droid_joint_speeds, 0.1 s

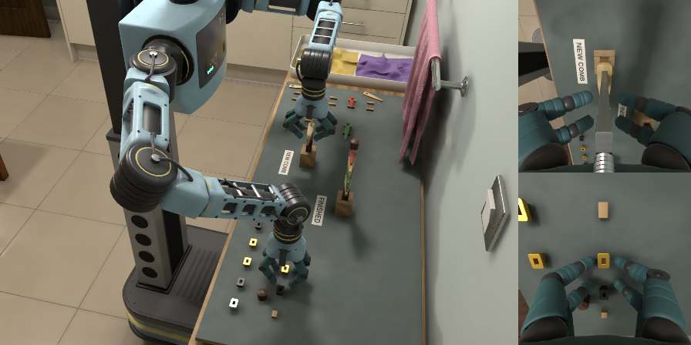R joints 80 74 -110 110 76 -63 36, 396 -344 29, 0 0 -100, 100 6 0, 26, tips 19 -21 131, 19 21 131, -19 21 131, -19 -21 131. L joints 82 27 -93 115 -100 86 91, 365 32 138, 0 0 -100, 100 6 0, 26, tips 19 21 109, 19 -21 109, -19 -21 109, -19 21 109. Torso joints 712. Base. Camera 527 -1064 976, -20 73 -66, 96 27 2

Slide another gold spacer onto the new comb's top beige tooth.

[-0.02, -0.03, 0.02, -0.11, 0.16, 0.04, -0.14, 0.76, 0.000, 0.000, 0.000, 0.000, 0.000, 0.000, 0.000, 0.000, 0.000, 0.000, 0.000, 0.000, 0.00, 0.00, 0.00, 0.00, 0.00, 0.00, 0.00, 0.76, 0.000, 0.000, 0.000, 0.000, 0.000, 0.000, 0.000, 0.000, 0.000, 0.000, 0.000, 0.000, 0.000, 0.000, 0.000, 0.00]
